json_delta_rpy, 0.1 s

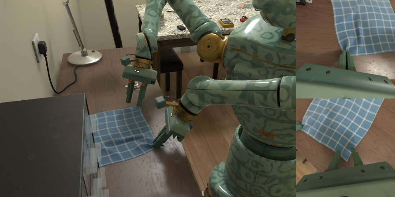R 444 -403 834, 50 5 -87, 12 -99 1, 34. L 562 -223 817, 34 -46 -82, -81 -58 -1, 2. Camera 1085 144 1388, -67 -51 -54, -58 81 -4

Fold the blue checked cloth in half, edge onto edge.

{"right": {"position": {"x": -0.2, "y": -0.1, "z": 4.8}}}
